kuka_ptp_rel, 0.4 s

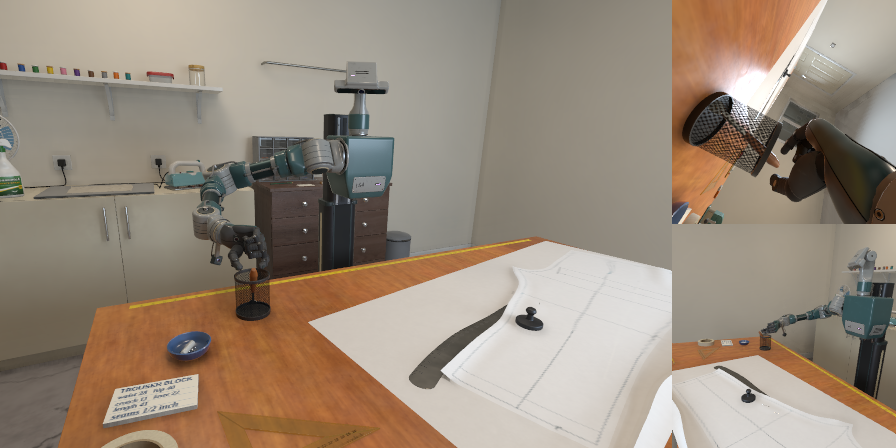R joints 117 122 -129 102 -18 38 0, 420 -493 887, 95 -21 -21, 21 98 0, 20, tips 15 23 124, 15 71 125, 7 44 73, -10 41 64, -21 40 57. Torso joints 605. Camera 1180 -672 1182, -86 45 -25, 45 89 3

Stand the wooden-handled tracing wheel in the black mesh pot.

PTP_REL {A1 -18.66, A2 0.73, A3 22.07, A4 6.99, A5 -5.01, A6 0.83, A7 19.59}
SET_ring({ring_x 0.0, ring_y 0.0, ring_z 1.1})
SET_little({little_x -0.8, little_y 0.1, little_z 1.0})
